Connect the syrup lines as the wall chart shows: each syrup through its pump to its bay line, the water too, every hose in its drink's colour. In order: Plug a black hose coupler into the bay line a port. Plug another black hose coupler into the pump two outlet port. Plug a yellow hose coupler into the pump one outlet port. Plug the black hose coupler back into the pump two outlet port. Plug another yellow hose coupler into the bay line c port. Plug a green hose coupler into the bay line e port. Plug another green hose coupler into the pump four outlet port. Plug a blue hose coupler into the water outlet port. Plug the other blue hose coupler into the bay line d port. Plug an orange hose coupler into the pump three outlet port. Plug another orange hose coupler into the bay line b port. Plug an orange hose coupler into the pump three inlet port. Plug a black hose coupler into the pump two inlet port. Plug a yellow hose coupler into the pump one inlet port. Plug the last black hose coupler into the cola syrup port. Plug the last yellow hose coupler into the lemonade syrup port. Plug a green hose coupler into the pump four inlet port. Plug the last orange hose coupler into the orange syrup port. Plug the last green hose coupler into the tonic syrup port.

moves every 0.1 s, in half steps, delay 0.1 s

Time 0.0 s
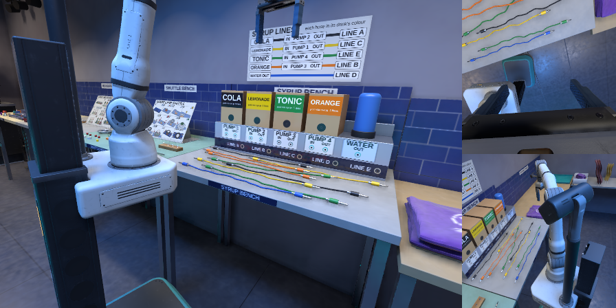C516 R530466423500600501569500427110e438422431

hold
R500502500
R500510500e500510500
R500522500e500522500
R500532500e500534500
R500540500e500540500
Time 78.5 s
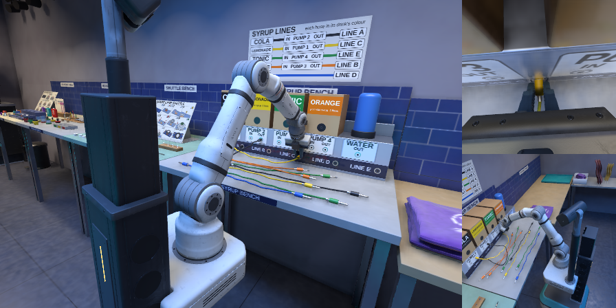C516 R588578525527587542584500446020e514489437

R498500499
hold
R500492500
R501476498500502500500
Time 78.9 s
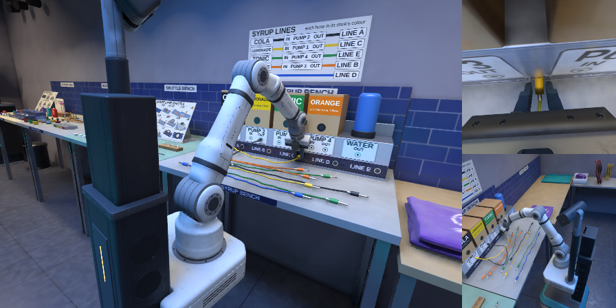C516 R588578524527587542584500446023e514489437

R504466489500508500500
R506466474500518500500
R511476462500528500500
R514488457500532500500
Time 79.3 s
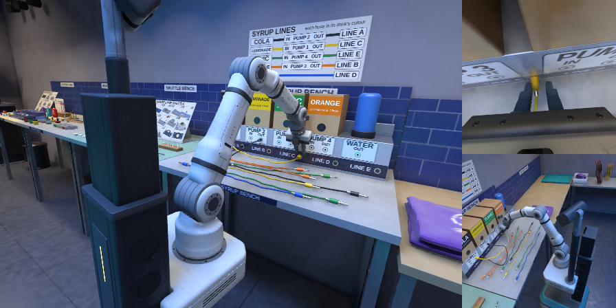C516 R589571520532586539577501436023e511486433

R517498455500534500500
R519502456500536500500
R518502457500538500500
R520502458500536500500
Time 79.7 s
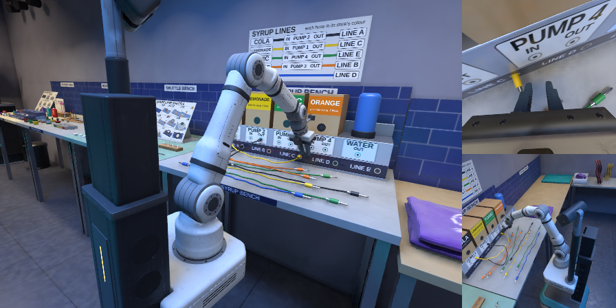C516 R593571510541586529557501418023e510485430

R520504458498536499500
R520504458498536499500
R519504460500536500500
R520504458500536500500
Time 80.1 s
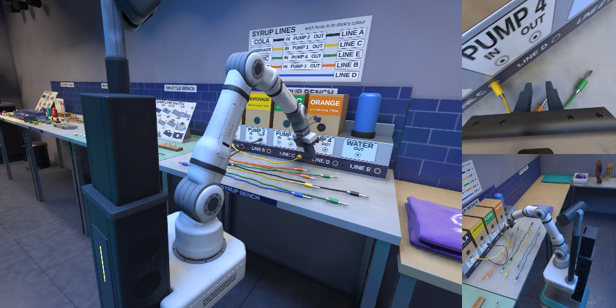C516 R597572501547587518534501406023e510485430

R518504457500536500500
R517504459500536500500
R517504459500536500500
R519504460500536500500
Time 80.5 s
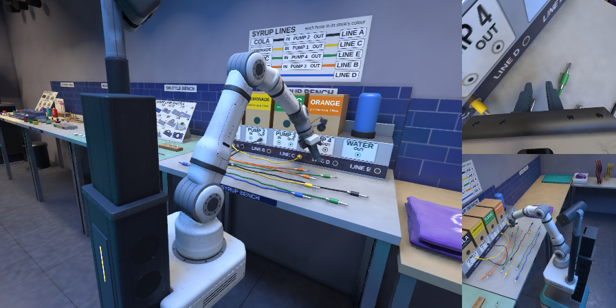C516 R601573494550587506511501401023e510485430

R517504459500536500500
R517504459500536500500
R516504461498534499500
R513506466497530501500
